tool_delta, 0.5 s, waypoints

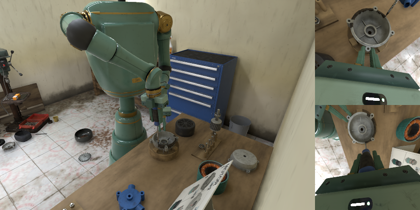R 4 449 707, 12 99 -7, 86 -14 -50, 30. L 33 591 830, 8 76 -64, -99 0 -12, 15. Base. Camera 676, 1 47 88, 100 -1 0

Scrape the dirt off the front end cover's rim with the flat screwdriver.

R498519510501505462489 L500500500500500500485 B500500500
